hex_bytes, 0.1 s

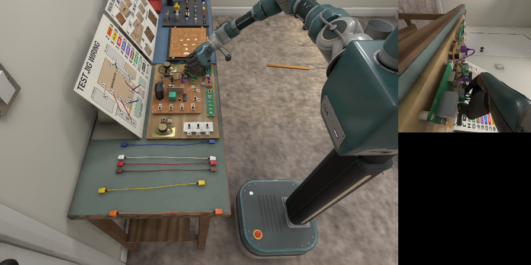R -47 726 863, -83 56 -4, -10 -22 -97, 10, tips 15 29 125, 15 64 125, 7 44 74, -10 41 66, -21 39 60. Base. Camera 1550, 1 82 57, 100 -1 0

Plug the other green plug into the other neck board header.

7E88027FC8177F87DFE2A8058107FB800800800800800800800800800800800800800800800
